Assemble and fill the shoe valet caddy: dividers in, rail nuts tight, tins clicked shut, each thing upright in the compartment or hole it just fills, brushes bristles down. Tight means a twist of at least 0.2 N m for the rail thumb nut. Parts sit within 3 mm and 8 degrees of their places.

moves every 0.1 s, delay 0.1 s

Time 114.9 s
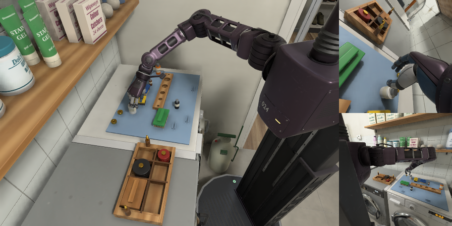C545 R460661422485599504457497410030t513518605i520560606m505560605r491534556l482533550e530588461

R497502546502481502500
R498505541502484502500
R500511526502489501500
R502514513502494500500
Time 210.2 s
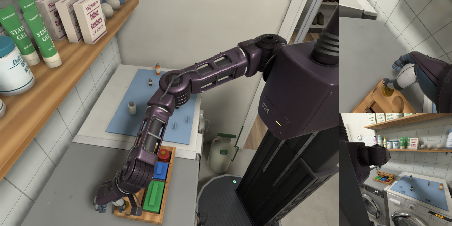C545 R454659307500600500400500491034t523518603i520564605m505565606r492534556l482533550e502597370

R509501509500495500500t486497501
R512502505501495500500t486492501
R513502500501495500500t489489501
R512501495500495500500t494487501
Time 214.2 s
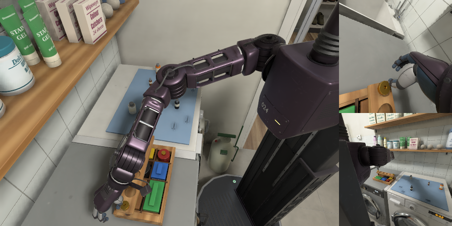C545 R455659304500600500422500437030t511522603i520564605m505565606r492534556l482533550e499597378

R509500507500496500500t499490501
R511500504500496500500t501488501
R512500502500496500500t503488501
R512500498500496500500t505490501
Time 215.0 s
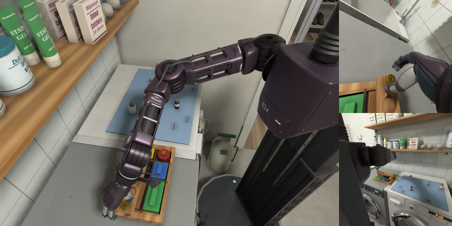C545 R461659306499600500429499429045t513507605i520564605m505565606r492534556l482533550e498597383

Rt500506499
Rt499507499
R502499499t499507499
R503499496500498500500t499507500
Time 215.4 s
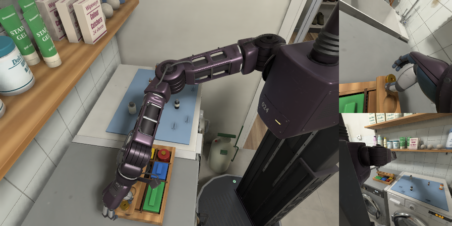C545 R461660306500600500429500429043t514510604i520564605m505565606r492534556l482533550e498597383

R504499493500497500500t499507500e500496493
R503499490500497500500t500508500
R502499489500497500500
R499499490500497500500t501510499
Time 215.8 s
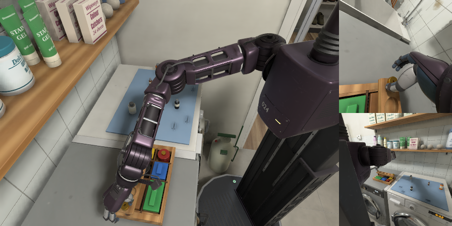C545 R462660304500600500432500427043t512509605i520564605m505565606r492534556l482533550e498596381

R495499491500497501500t500511499
R492499493500496501500
R492499496500496500500t498509499
R492499500500497500500t496506499
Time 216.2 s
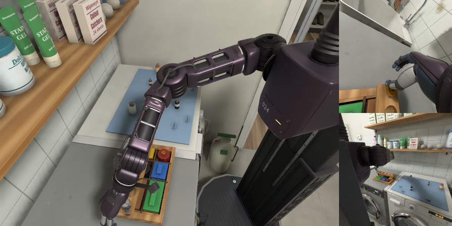C545 R460659300500600500435500424035t516517604i520564605m505565606r492534556l482533550e499597378

R492500503500497500500
R494500505500497501500t497499500
R496499507500497501500t497496500
R498499508500496500500t497493501
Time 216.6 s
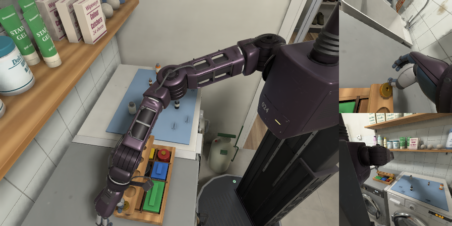C545 R457659301500600500438500421029t513523603i520564605m505565606r492534556l482533550e499597377

R501500508500496500500t498492501
R504500508500497500500t499490501
R507500508500497500500t500488501
R510499506500497500500t501486502
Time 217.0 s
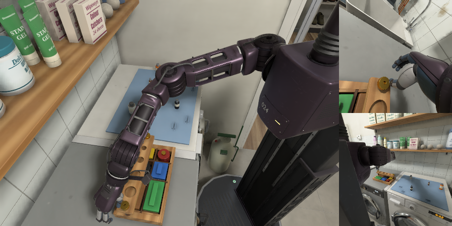C545 R456659304499600500442499418029t510523603i520564605m505565606r492534556l482533550e499597381

R511499503500497500500t503486502
R512499500500497500500t505489501
R511500497500496500500t506494500
R509500495501497500500t504499500
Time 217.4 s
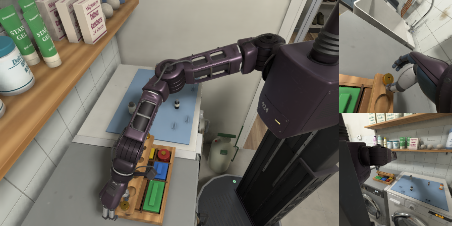C545 R460659306499600499446499416044t510508605i520564605m505565606r492534556l482533550e498597384

R508500494501497500500t501504500
R506499493500497500500t499506500
R504499492500496500500t499506500
R502499491500497500500t500506500
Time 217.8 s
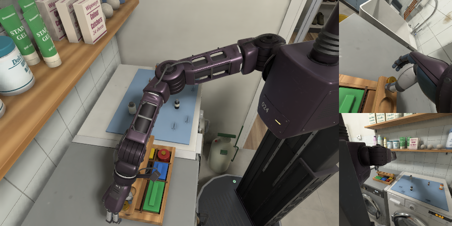C545 R462659304499600500450500414044t513508605i520564605m505565606r492534556l482533550e498597383

R499499489500497500500t500508499
R496499490499497500500t500510499
R494500491499496500500t499511499
R492501496500497500500t496511499
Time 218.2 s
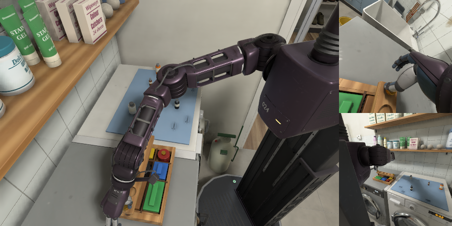C545 R462659300500600499454500411042t516510604i520564605m505565606r492534556l482533550e499598380

R491501500500497501500t494509499
R490500503500497501500
R491500506500496501500t493501500
R496500507500496500500t495497500
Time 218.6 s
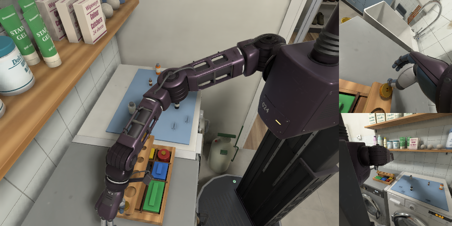C545 R458659300500600500458500409031t512521603i520564605m505565606r492534556l482533550e500600377

R499499508500497500500t497495501
R502499508500497500500t499494501
R505499507500497500500t501493501
R508500507501497500500t502491501
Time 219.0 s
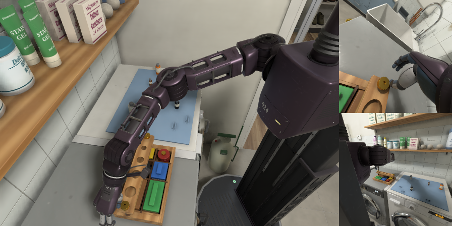C545 R457659303500600499462499407031t508521603i520564605m505565606r492534556l482533550e500601379

R511500506501497500500t504490501e497496509
R512500504500497500500t505490501e498496510
R513500501500497500500t508493501
R512499497500497500500t508496501
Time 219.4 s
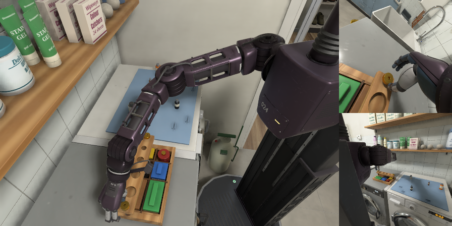C545 R461659306499600500467500406041t509511604i520564605m505565606r492534556l482533550e499599383

R510499495500497500500t505500500
R507500493500496500500t503502500
R505500491500496500500t499504500
R503499490500497500500t498504500
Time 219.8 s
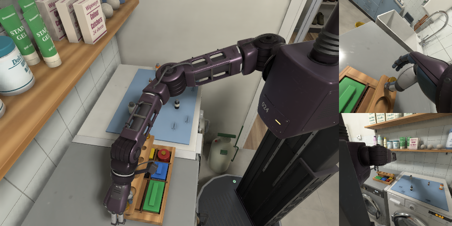C545 R464659304499600500471500404043t515510605i520564605m505565606r492534556l482533550e499600383

R502499489500497500500t497505500
R498499491500497500500
R496500492500497500500t496505499
R493499495500497500500t496505499
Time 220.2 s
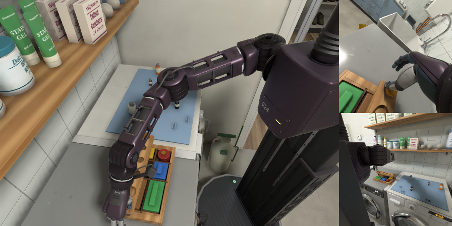C545 R464659300500600500476500403041t516512605i520564605m505565606r492534556l482533550e500601379

R491500498500497500500t494505499
R490500502500497501500t493503499
R491500505500496501500t491500500
R494500508500496500500
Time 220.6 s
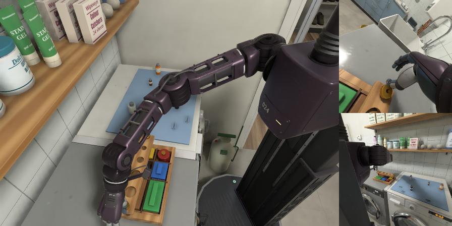C545 R461659299500600500480500402033t514520603i520564605m505565606r492534556l482533550e501602375

R496500509500497500500t494495501
R498500510500497501500t496492501
R500500511500497500500t497489501
R505500510501497500500t500488501
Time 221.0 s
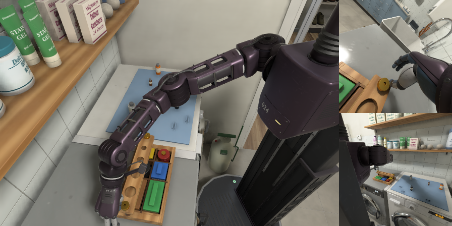C545 R459659301499600499485499401030t508522603i520564605m505565606r492534556l482533550e501603375

R508500508501497500500t503488501
R510500506500496500500t505490501
R511500503500496500500t507494501
Rt506498500
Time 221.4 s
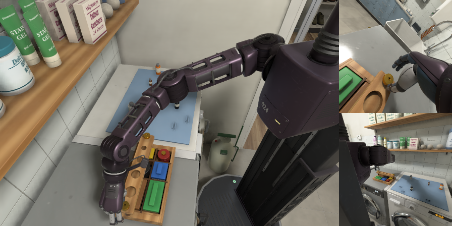C545 R461659305500600500490500400044t509509604i520564605m505565606r492534556l482533550e500603380

Rt505501500
Rt501505500
Rt499506500
R502499499t499506500
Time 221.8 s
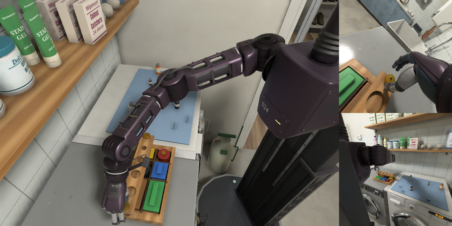C545 R462659305500600500491500400044t514508605i520564605m505565606r492534556l482533550e500603381

R505500498t499506499
R508500496t499507499
R509500493
R507500491t501508500
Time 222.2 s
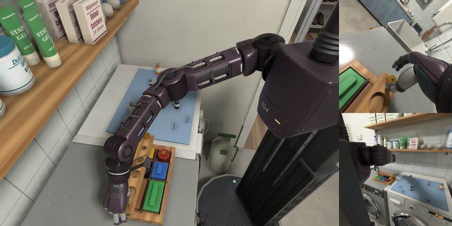C545 R463660305500600500491500400042t511510604i520564605m505565606r492534556l482533550e500603381

R505499489t502509500
R503499487t502511500
R499499488t500512499
R495500490t498511499
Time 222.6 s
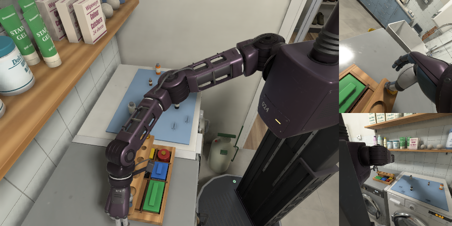C545 R465660301500600500491500400039t515513605i520564605m505565606r492534556l482533550e500603379

R492500494
R491500496t496504499
R491499500t498497500
R493498503t499494500
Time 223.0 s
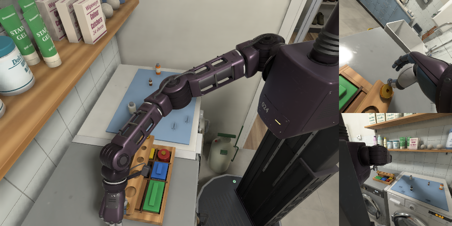C545 R462660299500600500491500400031t513521604i520564605m505565606r492534556l482533550e502603373

R494499506t500493501
R494500508t500492501
R496500510t500491501
R500500511t499488501
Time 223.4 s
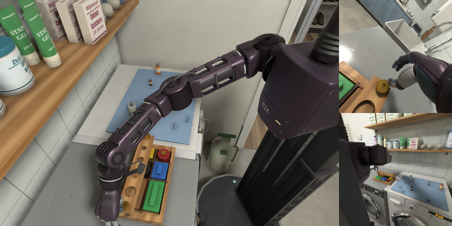C545 R459659300500600500491500400031t513522603i520564605m505565606r492534556l482533550e503603372

R505501511t500487501e494498516
R508501511t502486501
R511501508t504488501
R513500504t506493501
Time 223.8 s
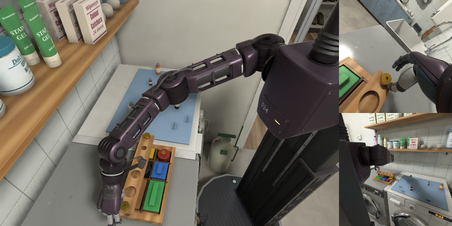C545 R460660305499600500491500400042t510510604i520564605m505565606r492534556l482533550e501603378

R512499500t502502500
R510498498t500506500
R509499495t499507500
R507499492
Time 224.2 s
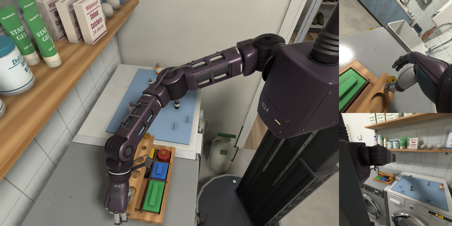C545 R464659305499600500491500400043t513509605i520564605m505565606r492534556l482533550e499602382

R505499489t500505500
R502500489
R498500489t499506499
R495500491t498507499
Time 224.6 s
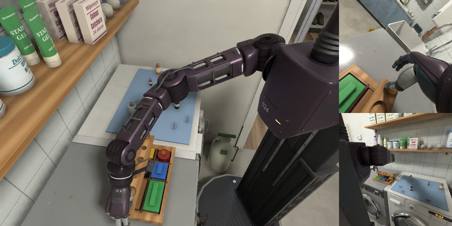C545 R466659301500600500491500400042t515510605i520564605m505565606r492534556l482533550e500602379

R492500493t496507499
R490500496t495506499
R489500499t492504499
R489500502t491501500
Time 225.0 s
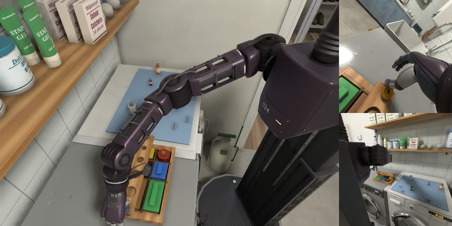C545 R463659299500600500491500400034t516518604i520564605m505565606r492534556l482533550e502603373

R492500505t494499500
R494500507t496496501
R498499509t501496500
R501499510t503495501
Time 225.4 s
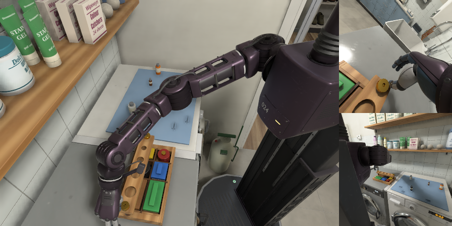C545 R459659301500600500491500400033t508519604i520564605m505565606r492534556l482533550e502603372

R504499509t505495501
R507499508t505495501
R510500507t506492501
R513500506t508490501
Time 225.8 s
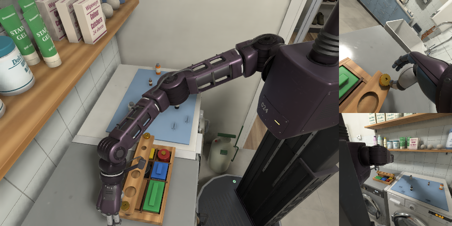C545 R459659304499600500491500400032t508520603i520564605m505565606r492534556l482533550e501603377

R513500506500494499500t511489501
R511501508500487499500t514490501
R504501506500484500500
R500500504500484500500t498503500
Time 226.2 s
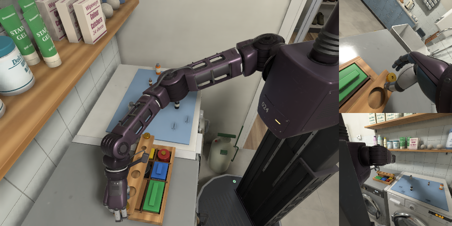C545 R463659307499600500503500400043t517509604i520564605m505565606r492534556l482533550e500604382

R500500502500489500500t495505500
hold
hold
hold
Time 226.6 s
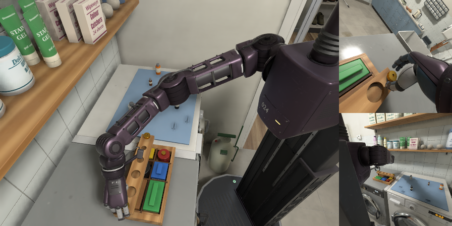C545 R463660308500600499516500401039t513513604i520564605m505565606r492534556l482533550e501605379

R501499499500501500500t499504500i500496500m500494499
R501500499500503500500t499512500i500488500m500487499
R500500500500508500500i500488500m500488500e497496508
R500500500501515500500t500511500i500495500m500495500
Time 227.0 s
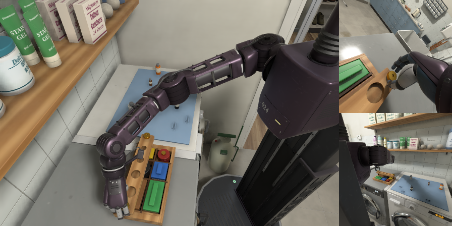C545 R463660308500600499513499401024t512520605i520557605m505556605r492534556l482533550e501605379

R501500500501526500500t501500500i500499500
R501500500500535500500t501507498i499497499m500496498r500500499
R501500499499538500500t502514495i498492497m500491496r500500497l500500498
R501500500499539500500t502519494i498490497m499488495l501500498e497493508
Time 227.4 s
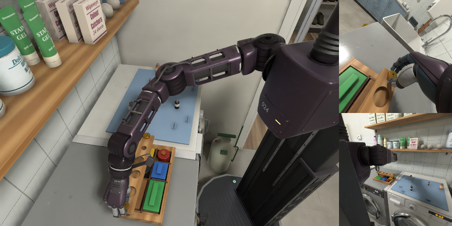C545 R463660308500600501474500403020t512523604i520554605m505555606r492534555l482533550e498601386

R501499500500540500500e501506503
R501498499500543500500t506519494i498489497m499489496r500500498l501501498
R501498500499542500500r500500498l500500498
R501498500499528501500t509519494r500500498l500500498
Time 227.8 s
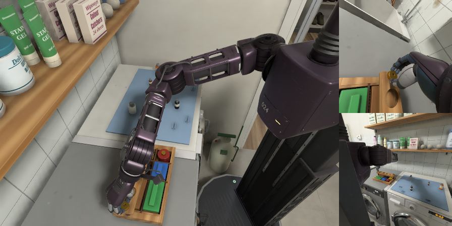C545 R463660308500600500425500433017t508524604i520553605m504554605r492534552l483534547e498601387

R501498500
Rt511519494m500489495r500500498l500500498
R501498500
R501498500500504500500t512524491i498488495m500487494r500500498
R502498500501518500500t512527489i498486495m500485493r500501498l500501499
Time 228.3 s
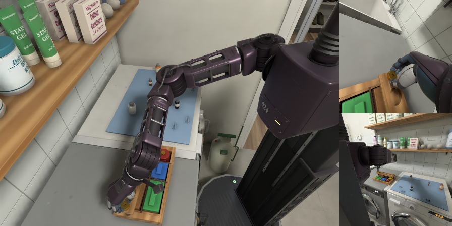C545 R463660308499600500416499446017t507524604i520552605m505553605r492534550l482533544e499602385

R502498499501533500500t513527489
R503498499500540500500l500501499e506496470
R503498499500542500500t514527488i496486494m498484492r499501499l500501499e506482463
R503498499501542500500t516526489i496487495e509477457
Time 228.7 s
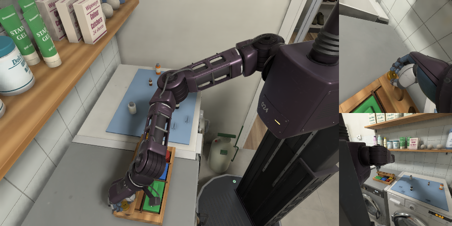C545 R463660308500600500402500481016t506525603i522551605m507554605r492535548l482534543e501603378

R503499499501538500500t518524490e512480457
R503499500500524500500t511521493i497489496m498486494r500501499
R503502500500510500500
hold
